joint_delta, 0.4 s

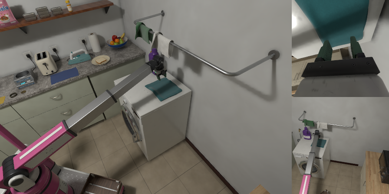R joints -52 103 337 343 -1 -93 -83, 687 967 1005, 11 12 -99, 69 70 16, 53. Camera 915 -167 1860, -24 69 -68, 96 25 -9

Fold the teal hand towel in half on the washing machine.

R505514452451500485495504
